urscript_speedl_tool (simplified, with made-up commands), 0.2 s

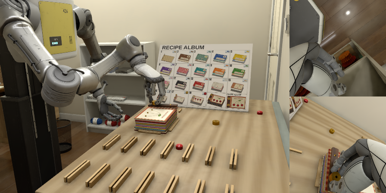R 28 274 997, 0 100 2, 75 1 -66, 17, tips 16 34 134, 26 67 135, 7 68 135, -11 47 61. L -150 446 1364, 87 34 -34, 32 -94 -12, 14, tips 16 -36 134, 25 -66 136, 6 -66 135, -11 -67 131. Base. Camera 1198, -1 25 97, 100 4 0

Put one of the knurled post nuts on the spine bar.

right: speedl(in_tool([0.000, 0.005, -0.002, 0.00, 0.00, 1.21]), a=5)
right: rq_move(251)
right: set_thumb([0.000, 0.011, -0.006])
right: set_index([0.000, -0.007, -0.006])
right: set_middle([0.000, -0.007, -0.005])
right: set_ring([0.000, 0.000, 0.000])
left: speedl(in_tool([0.002, -0.001, 0.000, 0.00, 0.00, 0.00]), a=5)
left: rq_move(220)
left: set_thumb([0.000, 0.000, 0.000])
left: set_index([0.000, 0.000, 0.000])
left: set_middle([0.000, 0.000, 0.000])
left: set_ring([0.000, 0.000, 0.000])
set_base([0.000, 0.000, 0.00])
